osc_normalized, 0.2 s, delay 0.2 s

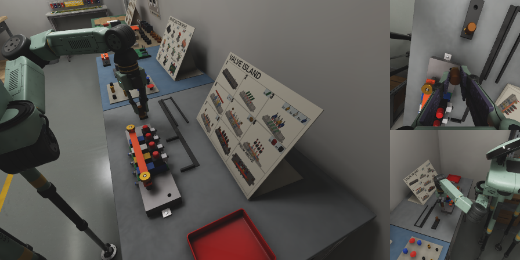R 540 140 118, 0 1 -100, 96 27 0, 21. Base. Camera 501 -524 517, 27 72 -64, 91 -40 -6

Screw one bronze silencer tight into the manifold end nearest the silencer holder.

[-0.005, -0.019, -0.064, -0.002, 0.000, 0.039, 0.68, 0.000, 0.000, 0.000]
